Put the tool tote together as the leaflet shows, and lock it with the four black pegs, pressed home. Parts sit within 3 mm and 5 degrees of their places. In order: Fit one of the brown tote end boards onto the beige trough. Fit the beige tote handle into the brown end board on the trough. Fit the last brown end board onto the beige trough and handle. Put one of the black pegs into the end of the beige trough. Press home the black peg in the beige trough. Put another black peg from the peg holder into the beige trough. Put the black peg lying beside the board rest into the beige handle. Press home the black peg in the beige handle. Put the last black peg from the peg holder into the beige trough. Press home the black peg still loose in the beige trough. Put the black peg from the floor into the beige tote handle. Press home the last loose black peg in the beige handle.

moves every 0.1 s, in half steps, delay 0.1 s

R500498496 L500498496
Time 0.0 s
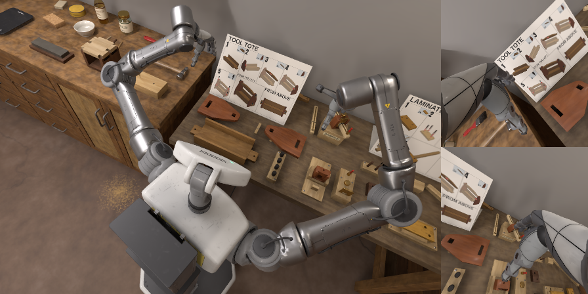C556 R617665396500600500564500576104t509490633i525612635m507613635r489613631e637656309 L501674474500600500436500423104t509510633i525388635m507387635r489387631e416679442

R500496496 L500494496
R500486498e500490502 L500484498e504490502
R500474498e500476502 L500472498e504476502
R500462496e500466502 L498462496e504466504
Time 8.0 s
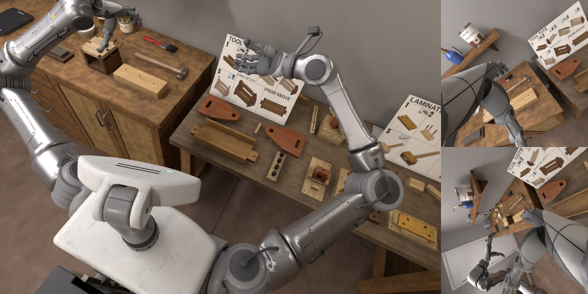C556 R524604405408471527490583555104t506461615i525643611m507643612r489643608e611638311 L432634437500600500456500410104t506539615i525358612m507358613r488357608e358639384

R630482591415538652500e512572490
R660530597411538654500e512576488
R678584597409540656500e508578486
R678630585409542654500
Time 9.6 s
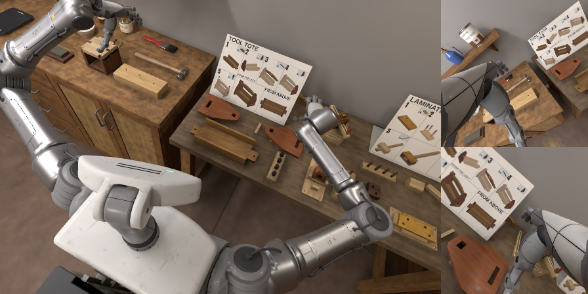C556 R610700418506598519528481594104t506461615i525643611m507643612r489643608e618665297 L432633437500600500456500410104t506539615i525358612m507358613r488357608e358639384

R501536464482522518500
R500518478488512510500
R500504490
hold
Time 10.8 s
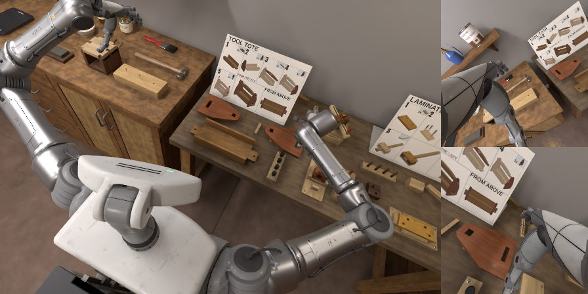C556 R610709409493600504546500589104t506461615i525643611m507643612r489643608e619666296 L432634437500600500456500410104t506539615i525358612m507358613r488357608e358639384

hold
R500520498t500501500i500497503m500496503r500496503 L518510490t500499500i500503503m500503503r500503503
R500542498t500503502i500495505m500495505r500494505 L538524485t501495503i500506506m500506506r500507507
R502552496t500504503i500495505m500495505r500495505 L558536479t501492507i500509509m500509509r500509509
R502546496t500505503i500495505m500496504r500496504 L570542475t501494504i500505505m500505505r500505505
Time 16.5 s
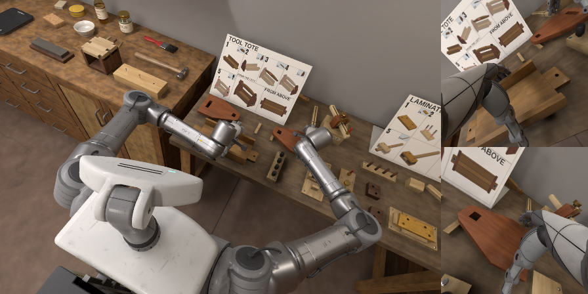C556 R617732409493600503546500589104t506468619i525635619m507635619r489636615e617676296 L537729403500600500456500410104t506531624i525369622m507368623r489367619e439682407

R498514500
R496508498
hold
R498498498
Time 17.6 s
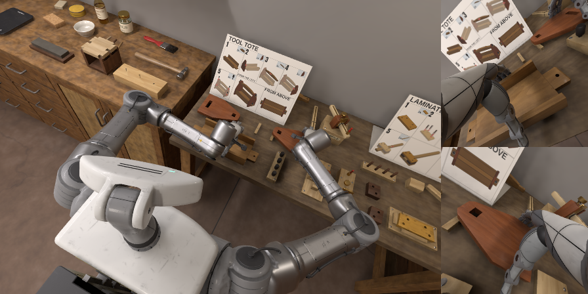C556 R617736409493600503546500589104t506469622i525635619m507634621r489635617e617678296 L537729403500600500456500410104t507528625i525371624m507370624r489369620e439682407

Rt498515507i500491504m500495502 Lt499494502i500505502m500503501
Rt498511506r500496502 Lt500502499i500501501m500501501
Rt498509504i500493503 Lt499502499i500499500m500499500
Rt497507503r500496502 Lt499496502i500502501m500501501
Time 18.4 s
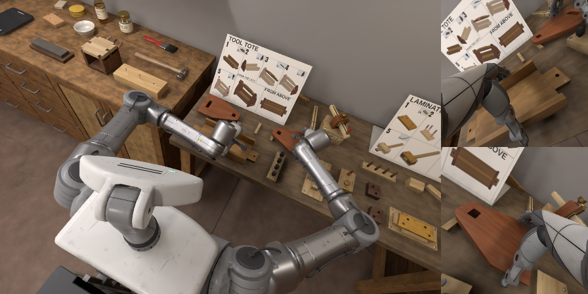C556 R617736409493600504546500589104t508482629i525628623m507629622r489628622e617678296 L537729403500600500456500410104t507525627i525374626m507373626r489373623e439682407

Rt497519505 Lt500499500i500501501m500501501
Rt496519505i500487506 Lt500496501i500503501m500501500r500503502
Rt496518504m500495502 Lt499490503i500506502m500502500r500505504
Rt496518504i499486505m500494502 Lt499480506i500512504m500505501
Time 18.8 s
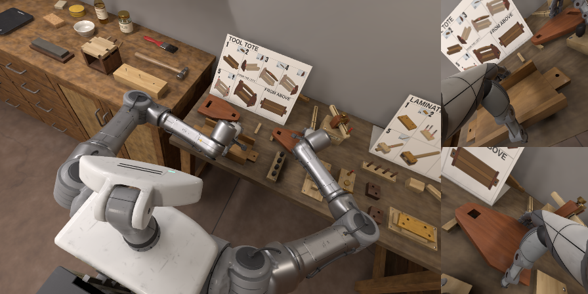C556 R617736409493600504546500589104t508482629i525627624m507628624r489627622e617678296 L537729403500600500456500410104t508521627i525376628m507376628r489376625e439682407

Rt496519504r500496502 Lt499477506i499513505m500506502
Rt496519505i499485506m500494503 Lt498485503i499510503m500503501
Rt495519504m500493503r500496502 Lt499482503i499514505m500505502r500503501
Rt495519504i500485506r501495502 Lt499478503i499516505m500506502
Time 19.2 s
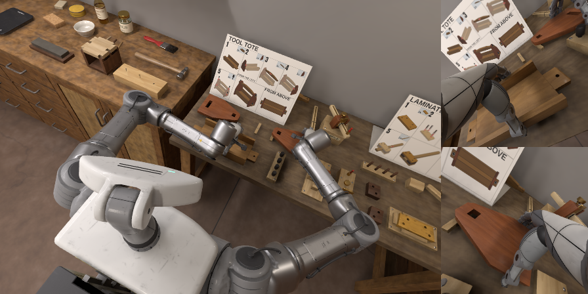C556 R617736409494600504546499589104t508482629i525627624m507627624r489627622e617678295 L537729403500600500456500410104t509513630i525379629m507380629r489379628e439682407

Rt495520504 Lt498477503r500506502
Rt495520504i500484506 Lt499476503i499517505m500507502
Rt495520504r500495502 Lt499475503i499517506
R496500498498500500500t495520505m500493503 Lt499475504m500506502
Rt495521505 Lt499475503
Rt495521504 Lt498475503
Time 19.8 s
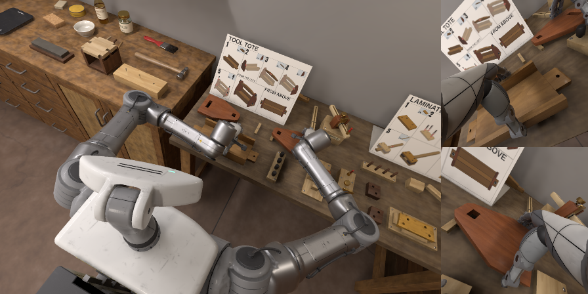C556 R618736409494600504546499589104t508482628i525626626m507626626r489626623e617678295 L537728403500600501456501410104t509513630i525380630m506381630r489382629e439682407

Rt495521505 Lt498475503
Rt495521505r500495502 L496498500498502500500t498475503r500505501
R496492498t495521505 L490490502496502494500t498476503i499519505
R496482498t494521504i499486505m500494501 L482478506494500488500t498476503
R498464498t494522505 L472466511492500484500t498475503i499518505
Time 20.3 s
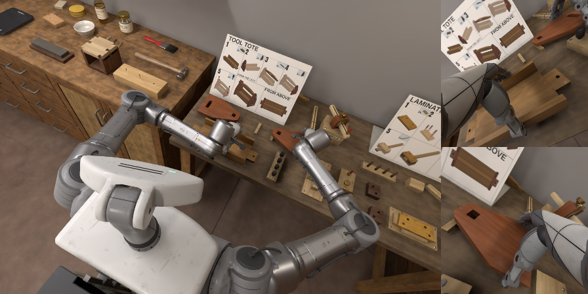C556 R618735409494600504546500589104t508481628i525625626m507625626r489625624e617678295 L536728403503600499456500410104t509512631i525381630m507381631r489381628e437683407

R494446498500500500500t494522505m500495501 L464460515490500482500t498475503i499516505
R482428496504500504500t494522505 L460458517490500480500t498475503
R470416491506500510500t494523505e510460494 L458454517490500480500t498475503
R460412487506498516500t494523505 L460452515488500478500t498476503i499517505
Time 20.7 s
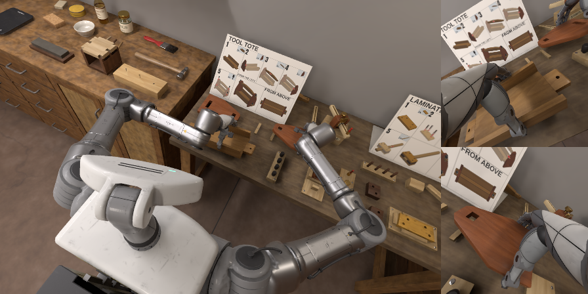C556 R615723409491599505547499589104t508481628i525625626m507625626r489625624e618674294 L529720407518598492456500410104t509512631i525380630m507381631r489381628e423683408

R452412487508498518500t494523505r500495502 L464454515488500478500t498476502i499518505
R446416487510498520500t494523505 L468458515488500478500t498476502e436494493
R442420485510498522500t494523505 L472458513488500476500t498476502e438494491
R434426483511498526500t494523505i499488505 L472460511488500478500t498476502e442498489
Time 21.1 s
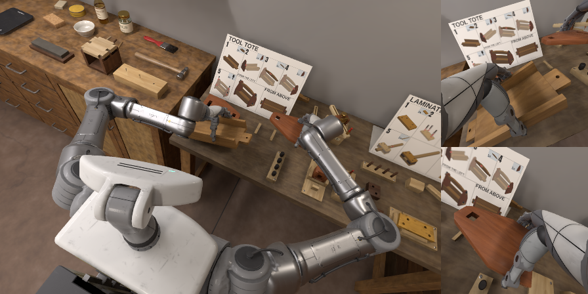C556 R604705406478597511545500589104t508481628i525625626m507625626r489625624e621666290 L522710410534592483456500410104t509512631i525380630m506381631r489381628e407682407

R428432481513498528500t494523505 L472462511490500478500t497476502r501506502e446498487
R424440481513498530500t494523505 L472466511490498480500t497477502
R420446480513498530500t494523505 L472470509492498482500t497477502r500507502
R418450480515498530500t494523505r501494502 L474476507492500484500t497477502r500508502
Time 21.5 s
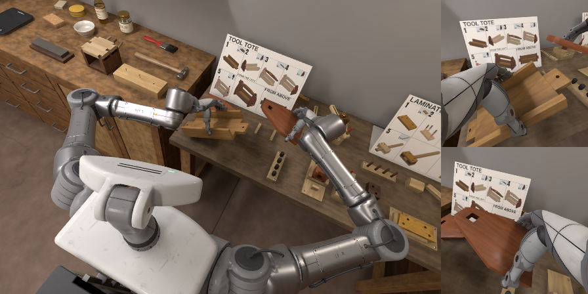C556 R588691403459589520545500590104t508481628i525625627m507625626r489625624e622663285 L517703412549584476456500410104t509512631i525380630m507380631r489380628e395681404

R418452480515498532500t494523505 L480480508494500486500t497477502m500506500
R418452480515498532500t494523505i500488504 L488486506496500492500t497477502
R418452480515496532500t494523505 Lt497477502
R418456480515496532500t493523505m501496501e496526500 L498496498t497477502
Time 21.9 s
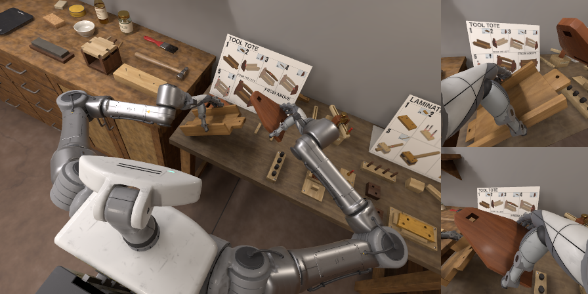C556 R572681400442577528544500590104t508481628i525625627m507625626r489625624e623666282 L514700414556578473456500410104t509512631i525380630m506380630r489381628e387682401

R414464482513498530500t493523505e494532508 Lt497477502
R410484494512498524500t493523505r500494503e485552528 Lt497477502
R414504506510498518500t494523505 Lt496477502
R432518513506498512500t494523505i499489504 Lt496477502r501508502
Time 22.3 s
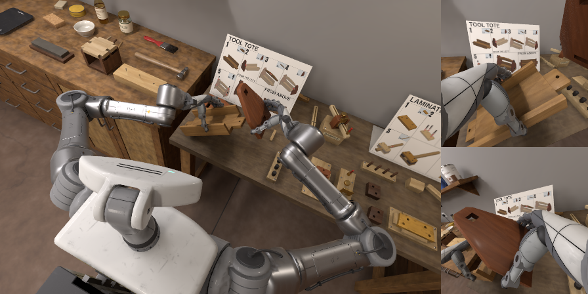C556 R552674397428560534543500590104t508481628i525625627m507625626r490625624e621674284 L514700413556578473456500410104t509512631i525380630m506380630r489381628e387682401

R454522511t494523505r500492503 Lt496477502
R478514506t494523505 Lt496477502
Rt494523505 Lt496477502
Rt494524505 Lt496477502
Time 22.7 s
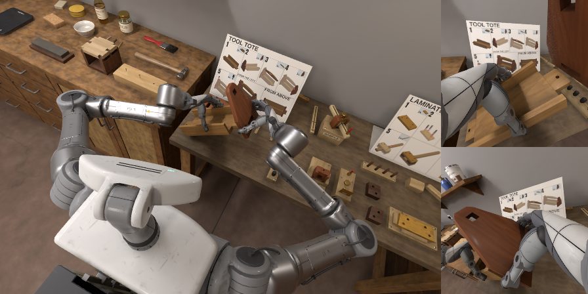C556 R542678400424555535542500591104t508481628i525625627m507625626r489625624e617683291 L514700414556578473456500410104t509512631i525380630m506380630r489381628e387681401

R500498496t494524505 Lt496477502
Rt494524505 Lt496477502
Rt494524505 Lt496477502
Rt494524505 Lt496477502
R500498496t494524505i499489503 L500496496t495477502
Rt494524505 Lt495477502
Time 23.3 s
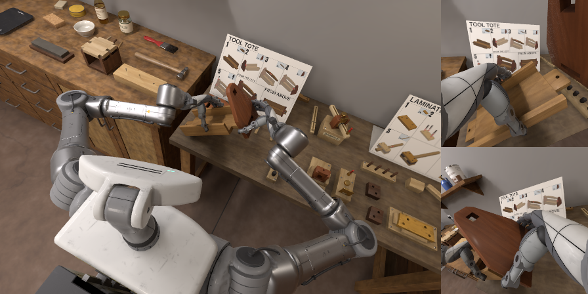C556 R542678400424555535542500591104t508481628i525625627m507625626r489625624e617684291 L514700414556578473456500410104t509512631i525380630m506380630r489381628e387681401

Rt494524505 Lt495477502
R500496496t494524505 Lt495477502
Rt494524505 Lt495477502
R498500496502500504500t494524505 Lt495477502r501509503
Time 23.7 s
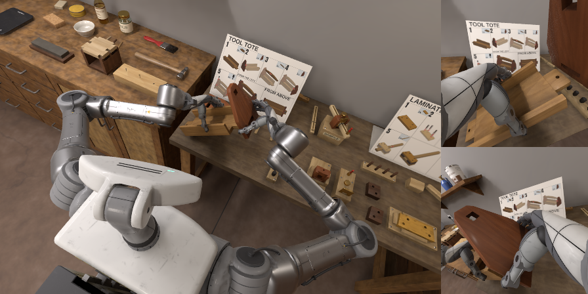C556 R542678400424555535542500591104t508481628i525625626m507625626r489625624e617683290 L515700414556578473456500410104t509512631i525380630m506380630r489381628e387682401

R498506496504502508500t494524505i500490504 Lt495477502
R498510498504504508500t494524505 Lt495477502
R496512498504504508500t494524505 Lt495477502r501510503
R494510500502502506500t494524505 Lt495477502
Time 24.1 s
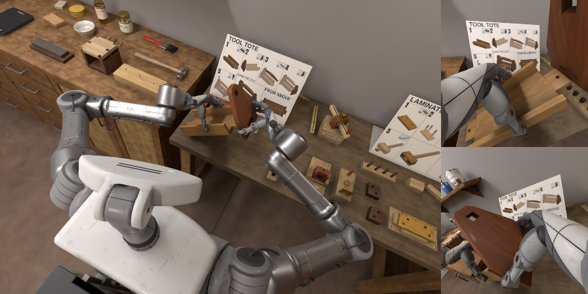C556 R542680400422550537543500590104t508481628i525625626m507625626r489625624e616688289 L515700414556578473456500410104t509512631i525380630m506380630r489381629e387682401

R492506500502500504500t494524505 Lt495477502
R492502500t494524505 Lt495477502
R496500498t494524505 Lt494477502
Rt494524505 Lt494477502
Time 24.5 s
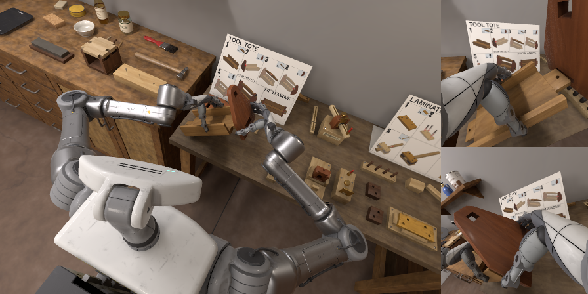C556 R540681401421548538544500590104t508481628i525625626m507625626r489625624e614692289 L515700414556579473456500410104t509512631i525380630m507380630r489381629e387682401

Rt494524505 Lt494477502
Rt494524505m500496501 Lt494477502
R498498498500502500500t494524505 Lt494477502m501505501
Rt494524505 Lt494477502i499517505r501511503
R496500498t494524505 Lt494477502
R496500498t494525505r500491503 Lt494477502
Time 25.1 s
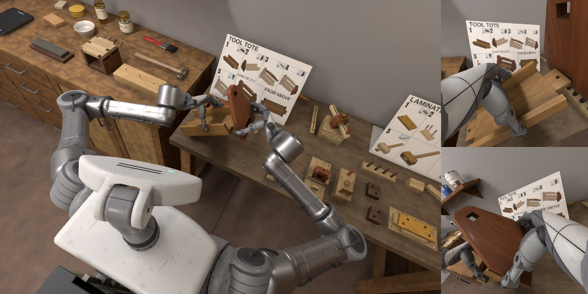C556 R540682401421548539545500590104t508481628i525625626m507626626r489625624e614692289 L515700414556579473456500410104t509512631i525380630m507380630r489381629e387682401

R498500500t494525505 Lt494477502
R500500500t494525505 Lt494477502
R500500500t494525505 Lt494477502
R500502500t494525505 Lt494477502
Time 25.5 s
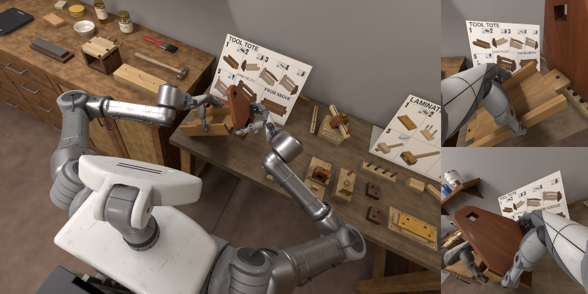C556 R540682401421548539545500590104t508482628i525625626m507626626r489625624e614693290 L515700414556579473456500410104t509512631i525380630m507380630r489381629e387682401

R500502500t494525505i499490503 Lt494477502
Rt494525505 Lt494477502
R496498498t494525505 Lt494477502
R492494494t494525505 Lt494477502
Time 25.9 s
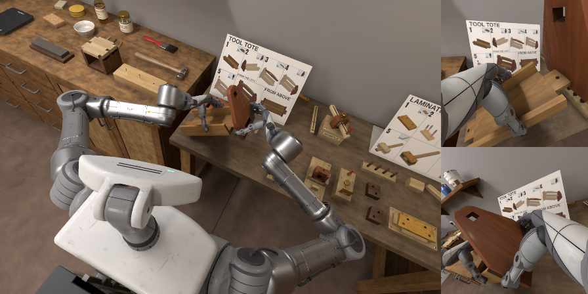C556 R540683402421548539544500590104t508482628i525625626m507626626r489625624e613693290 L514700414555579473456500410104t509512631i525380630m507380630r489381629e387682401

R490492492t494525505 Lt494477502
R490492492t494525505 Lt494477502
R490492494t493525505 Lt494477502
Rt493525505 Lt494477502
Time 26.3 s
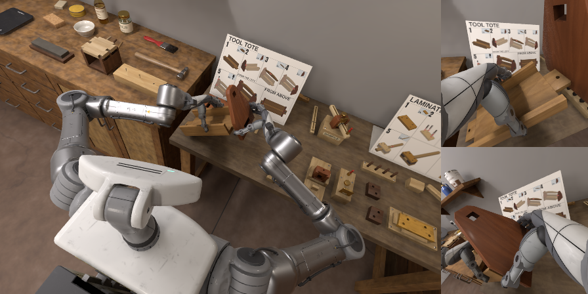C556 R539682401422548539545500590104t508482628i525625626m507626626r489625624e613693290 L514700414556579473456500410104t509512631i525380630m507381630r489381629e387682401

R500498498t493525505 Lt494477502
R502502500t493525505 Lt494477502
R504504502t493525505r501491503 Lt494477502
Rt493525505i500491504 Lt494477502
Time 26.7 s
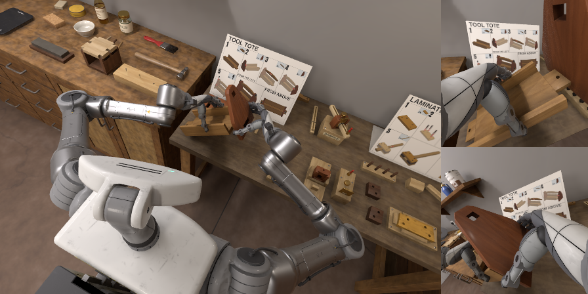C556 R539682401421548539545500590104t508482628i525625626m507626626r489625624e613694290 L515700414556578473456500410104t509512631i525380630m507381630r489381629e387682401

Rt493525505 Lt494477502i500517505m500505501r501511503
Rt493525505 Lt494477502
Rt493525505 L498494496t494477502
R502496496t493525505 Lt494477502
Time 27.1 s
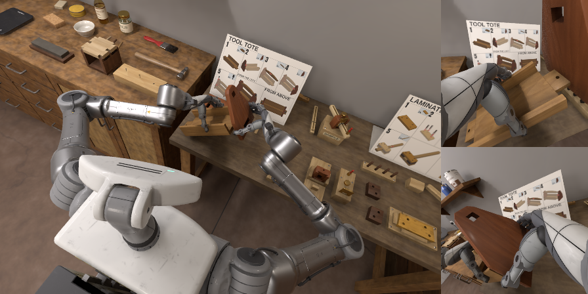C556 R539683401421548539545500590104t508482628i525626626m507626626r489625624e613694290 L515700414556579473457500410104t509512631i525380630m507380630r489381629e388682401

R504494496t493525505 Lt494477502
R506492494500500502500t493525505 Lt494477502
R508492494500498502500t493525505 Lt494477502r501512503
R504492494t493525505 Lt494477502
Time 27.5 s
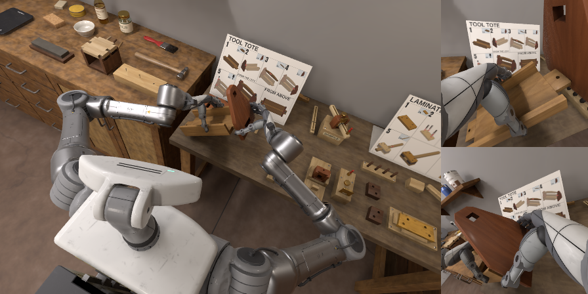C556 R540682401421548539545501589104t508482628i525626626m507626626r489625624e614693290 L515700413556579473456500410104t509512631i525380630m507381630r489381629e387682401

R502494496t493525505 Lt494477502
Rt493525505 Lt494477502m500505500
Rt493525505 Lt494477502
Rt493525505 Lt494477502
R496498496502500502500t493525505 Lt494477502
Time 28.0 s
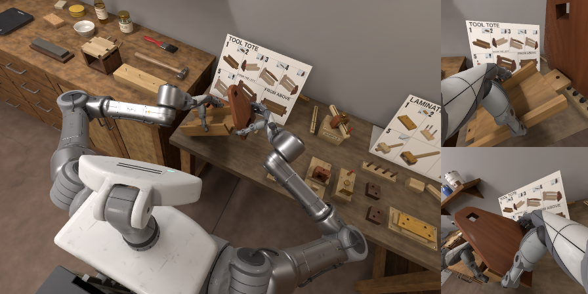C556 R541682401421547538544501590104t508482628i525626626m507626626r489625624e614692289 L515700413556578473456500410104t509512631i525380630m507381630r489381629e387682401

R494498496502502502500t493526505 Lt494477502
R494498496502502502500t493526505i500491503 Lt494477502
R494498498t493526505 Lt494477502
R496500498t493526505 Lt494477502
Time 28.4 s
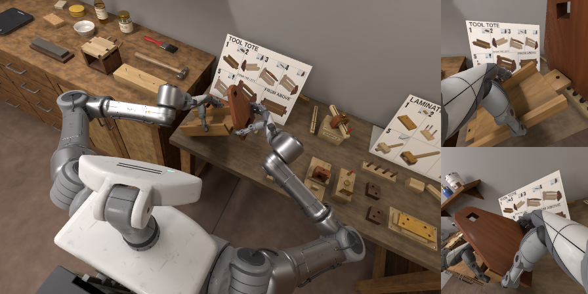C556 R540682401420546539545501590104t508482628i525626626m507626626r489625624e613694289 L515700413556578473456500410104t509512631i525380630m507381630r489381629e387682401

R500502500t493526505 Lt494477502
R502502500t493526505 Lt494477502
R502502500t493526505 Lt494477502
R500500500t493526505 Lt494477502
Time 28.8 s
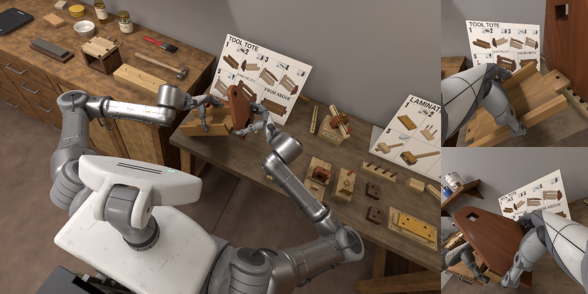C556 R540682401420546539545501590104t508482628i525626626m507626626r489625624e613695289 L515700414556578473456500410104t509512631i525380630m507381630r489381629e387682401

R498500498t493526505 Lt494477502
R496498498t493526505 Lt494477502
R492494496t493526505 Lt494477502
R490492494t493526505r500490504 Lt494477502m500505501
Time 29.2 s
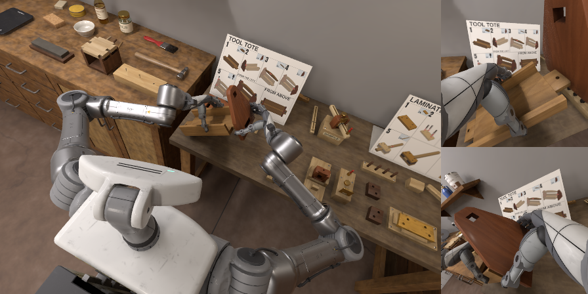C556 R540683401420546539545501590104t508482628i525626626m507626626r489625624e613695289 L514700414556579473457500410104t509512631i525380630m507381630r489381629e387682401

R490490492t493526505 Lt494477502
R490492492t492526505 Lt493477502
Rt492526505r501489504 Lt493477502
R498498498t492526505m501496501 Lt494477502i499516505
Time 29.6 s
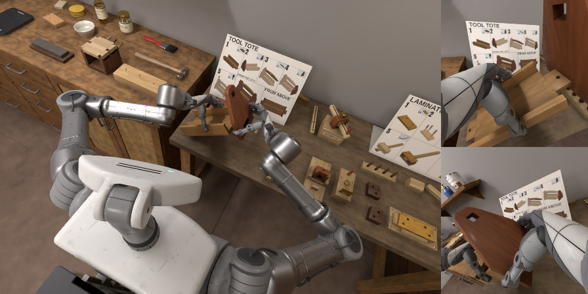C556 R538682400421546539545501589104t508482628i525626626m507626626r489625625e613695290 L514699413556578473456500410104t509512631i525380630m507381630r489381629e387682401

R502502502t492526505 Lt494477502
R504502502t492526505 Lt494477502
Rt492526505 Lt494477502
Rt492526505i500492503r500489504 Lt494477502
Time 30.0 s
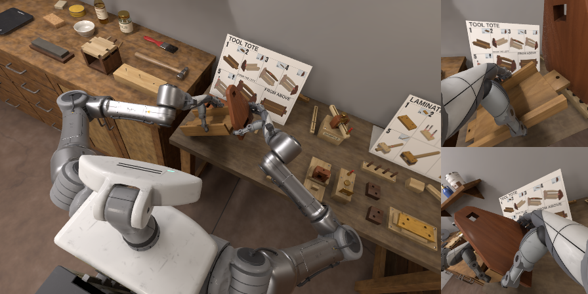C556 R539682401420546539544501590104t508482628i525626626m507626626r490625625e613695290 L515700414556578473456500410104t509512631i525380630m507381630r489381629e387682401

Rt492526505 Lt494477502
Rt492526505 Lt494477502r501513503
R498498498500502498500t492526505 Lt494477502
R496498498500504494500t492526505 Lt493477502
R494496498500504490500t492526505 Lt493477502
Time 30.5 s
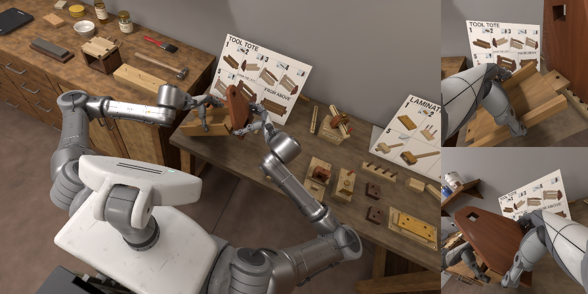C556 R539682401421546540545501589104t508482628i525626626m507626626r489625625e612695290 L515700414556578473456500410104t509512631i525380630m507381630r489381629e387682401

R494498498500502492500t492526505 Lt493477502
R492500500500502494500t492526505 Lt493477502
R492502500500502496500t492526505 Lt493477502
R490502500500502496500t492526505 Lt493477502
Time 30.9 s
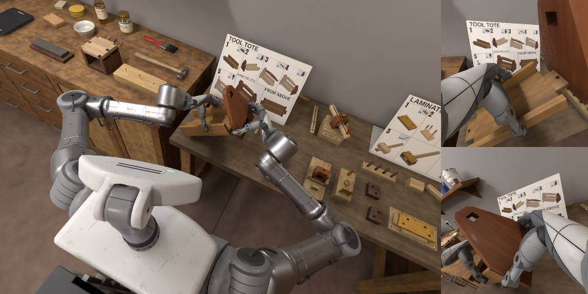C556 R538683402425551542547498588104t508482628i525626626m507626626r489625625e612695292 L514700414556578473457500410104t509512631i525380630m507381630r489382629e387682401

R490502500t492526505 Lt493477502
R490504500t492526505 Lt493477502
R490504502t492526505 Lt493477502
R490504502t492526505 Lt493477502
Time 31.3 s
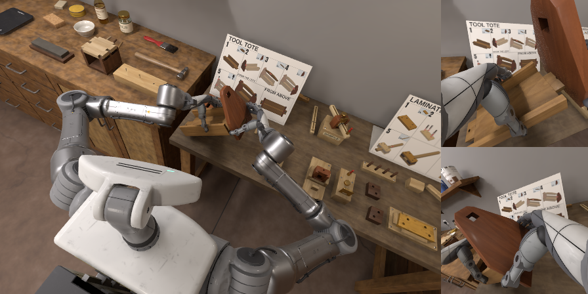C556 R536684402426553542548497588104t508482628i525626626m507626626r489625625e610696294 L514700413556578473456500410104t509512631i525380630m507381630r489382629e387682401

R492504502t492526505m500496500 Lt493477502
R492504502t492526505 Lt493477502
R490504500t492526505m500496501r501489504 Lt493477501
R490504500t492526505 Lt493477501
